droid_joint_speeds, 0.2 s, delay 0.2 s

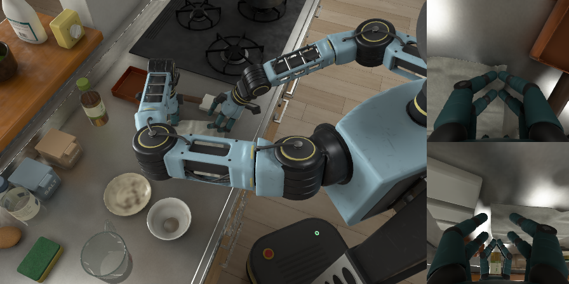R joints 85 -15 -110 65 81 -43 -70, 452 243 27, 22 45 -86, -92 39 -3, 34, tips 19 -24 131, 19 26 130, -19 24 131, -19 -25 131. L joints 75 60 -88 82 -96 78 -2, 514 375 16, 0 0 -100, 91 -42 0, 0, tips 19 8 131, 19 -9 131, -19 -8 131, -19 8 131. Torso joints 706. Camera -155 494 895, 51 -21 -83, -37 -93 0

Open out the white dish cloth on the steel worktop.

[-0.01, -0.01, 0.00, 0.03, -0.02, 0.00, 0.05, 0.68, 0.000, 0.000, 0.000, 0.000, 0.000, 0.000, 0.000, 0.000, 0.000, 0.000, 0.000, 0.000, 0.00, 0.00, 0.00, 0.00, 0.00, 0.00, 0.00, 1.00, 0.000, 0.000, 0.000, 0.000, 0.000, 0.000, 0.000, 0.000, 0.000, 0.000, 0.000, 0.000, 0.000]
